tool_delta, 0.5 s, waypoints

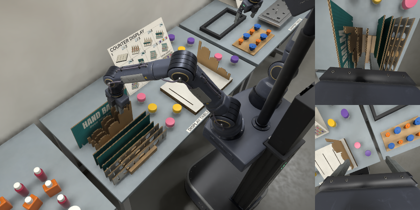R 487 854 1317, -10 98 17, 87 0 49, 110. L -179 992 770, 0 100 0, 74 0 -68, 14. Base. Camera 1183, 0 78 63, 100 0 0

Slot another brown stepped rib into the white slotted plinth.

R499500500 L499494566500500500486 B500500500
